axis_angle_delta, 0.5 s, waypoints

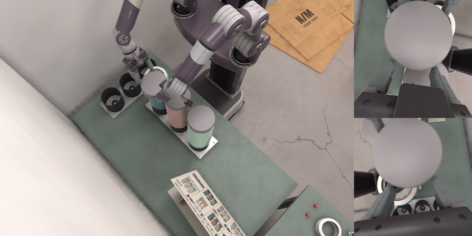R 437 -61 426, 0 41 -91, 100 -1 0, 73. L 438 68 428, -1 -41 -91, -100 0 0, 73. Base. Camera 746 518 1574, -22 -27 -94, -71 70 -4

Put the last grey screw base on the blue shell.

right position: -0.1 0.4 0.0; rotation: 0.68 -0.09 0.73 1.3; gripper: 7.3
left position: 0.1 -0.4 0.0; rotation: -0.93 -0.35 0.12 1.1; gripper: 7.2
base: -0.6 0.0 0.0
